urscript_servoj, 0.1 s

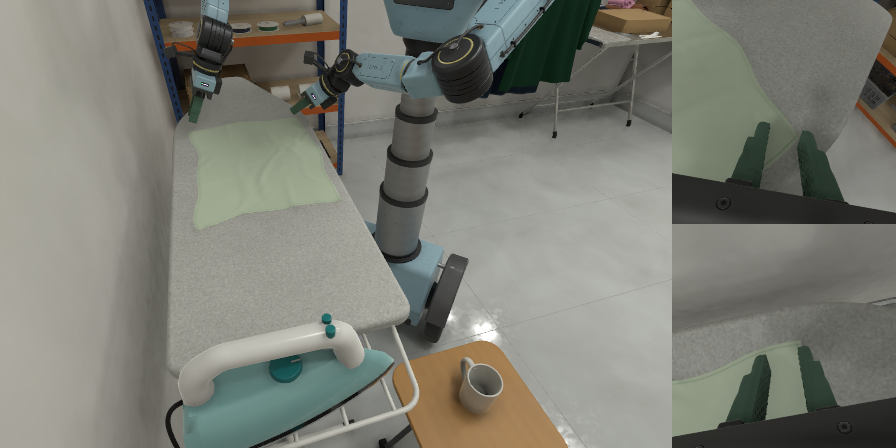R joints 56 82 -88 112 -137 61 93, 379 -488 935, 31 -30 -90, -69 -72 0, 27. L joints 57 -11 -112 93 23 -36 -135, 184 -285 926, 1 -77 -64, -100 -2 1, 28. Torso joints 409. Camera 1042 282 1379, -67 -35 -65, -47 88 1
servoj([0.9720, 1.4226, -1.5286, 1.9619, -2.3863, 1.0687, 1.6173]) # right
rq_move(192) # right
servoj([1.0032, -0.1953, -1.9544, 1.6267, 0.4083, -0.6305, -2.3592]) # left
rq_move(190) # left
set_torso([0.409])

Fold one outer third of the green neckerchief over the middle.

servoj([0.9438, 1.3883, -1.5472, 1.8902, -2.4115, 1.0121, 1.6235]) # right
servoj([0.9699, -0.2420, -1.9746, 1.5232, 0.4052, -0.5803, -2.3700]) # left
